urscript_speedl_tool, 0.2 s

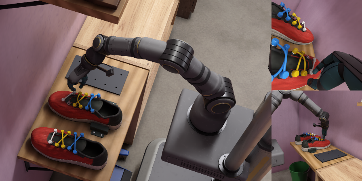R -62 1419 913, 1 100 1, -88 1 -47, 6, tips 13 25 104, 13 52 104, 5 37 62. Base. Camera 1515, 9 84 54, 99 -11 0

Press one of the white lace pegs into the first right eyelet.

speedl(in_tool([0.004, 0.010, 0.002, 0.00, 0.00, 0.00]), a=5)
rq_move(233)
set_thumb([0.000, 0.000, 0.000])
set_index([0.000, 0.000, 0.000])
set_middle([0.000, 0.000, 0.000])
set_base([0.000, 0.000, 0.00])
